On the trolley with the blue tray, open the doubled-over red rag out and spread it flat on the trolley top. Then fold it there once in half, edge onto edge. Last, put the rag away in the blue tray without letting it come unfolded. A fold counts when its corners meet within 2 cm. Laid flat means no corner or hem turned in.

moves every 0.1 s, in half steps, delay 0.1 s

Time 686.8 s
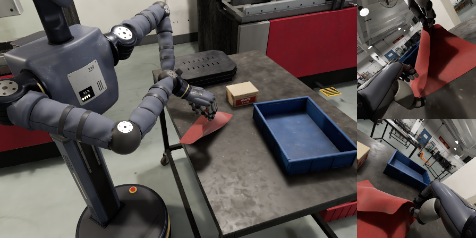C538 R521655454525597496596474486000t517532623i519547624m504544625r488547622l473549609e455617383 L516681498540588475425547547055t515489625i521418625m504418625r487417622l473415609e472586568

R502470511e510472508
R504464517e514460514
R504464517e512462513
R502464516
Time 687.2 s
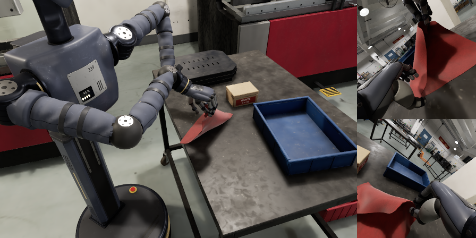C538 R521649457525597496596474486000t517532623i519547624m504544625r488547622l473549609e457610386 L516681498540588475425547547055t515489625i521418625m504418625r487417622l473415609e473586568

R501466513e508468512
R501478509
hold
hold
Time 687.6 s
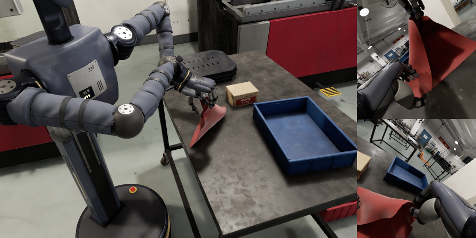C538 R522644459525597496596474486000t517532623i519547624m504544625r488547622l473549609e458605388 L516681498540588475425547547055t515489625i521418625m504418625r487417622l473415609e473586568

hold
hold
hold
hold
